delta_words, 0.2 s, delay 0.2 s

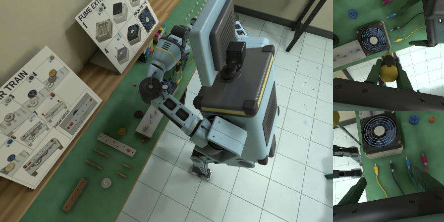R 53 987 873, -22 86 -45, -90 -1 43, 110. L 61 855 758, 0 100 0, 85 0 53, 32. Base. Camera 1892, 0 88 48, 100 0 0

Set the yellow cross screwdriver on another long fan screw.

R right 0 L right 1 up 2 tipaway 0 close 32 B500500500
